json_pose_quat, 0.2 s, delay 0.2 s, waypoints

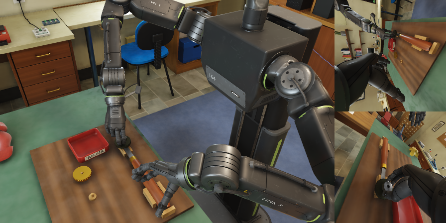R 455 -100 59, 0 -1 -100, 42 91 -1, 20, tips 13 23 104, 20 57 105, 5 55 105, -9 35 47, -18 35 43. L 515 220 178, 64 -6 -76, 9 100 0, 81, tips 13 10 103, 18 -89 104, 3 -90 105, -11 -90 102, -24 -88 86. Base. Camera 684 566 723, -41 -67 -62, -86 51 1
{"right": {"position": [0.455, -0.100, 0.059], "rotation": [0.000, -0.217, -0.976, 0.005], "gripper": 0.020, "thumb": [0.013, 0.023, 0.104], "index": [0.020, 0.057, 0.105], "middle": [0.005, 0.055, 0.105], "ring": [-0.009, 0.035, 0.047], "little": [-0.018, 0.035, 0.043]}, "left": {"position": [0.515, 0.220, 0.178], "rotation": [0.343, 0.043, 0.938, -0.015], "gripper": 0.081, "thumb": [0.013, 0.010, 0.103], "index": [0.018, -0.089, 0.104], "middle": [0.003, -0.090, 0.105], "ring": [-0.011, -0.090, 0.102], "little": [-0.024, -0.088, 0.086]}, "base": [0.000, 0.000, 0.000]}

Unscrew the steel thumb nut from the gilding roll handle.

{"right": {"position": [0.455, -0.102, 0.060], "rotation": [-0.001, 0.151, -0.989, 0.002], "gripper": 0.005, "thumb": [0.013, 0.034, 0.101], "index": [0.020, 0.051, 0.104], "middle": [0.005, 0.049, 0.103], "ring": [-0.008, 0.035, 0.048]}, "left": {"position": [0.515, 0.219, 0.178], "rotation": [0.340, 0.040, 0.939, -0.018]}}
